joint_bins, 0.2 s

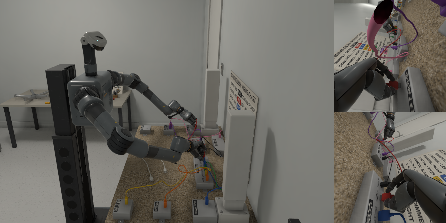R joints 47 52 -77 85 -24 -5 57, 656 -85 71, 60 3 -80, 32 91 28, 6, tips 14 29 124, 25 59 125, 6 45 64, -14 43 56. L joints 37 74 -77 77 29 32 2, 642 378 68, 70 -5 -71, -25 91 -32, 4, tips 13 -31 123, 25 -59 125, 6 -45 63, -14 -43 56. Torso joints 653. Base. Camera 497 -1399 808, -3 94 -34, 100 3 0

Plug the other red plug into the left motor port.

128 128 128 128 128 128 128 0 128 131 127 128 125 126 128 128 128 128 128 128 128 128 128 128 128 128 128 0 128 128 128 128 128 128 128 128 128 128 128 128 128 128 128 128
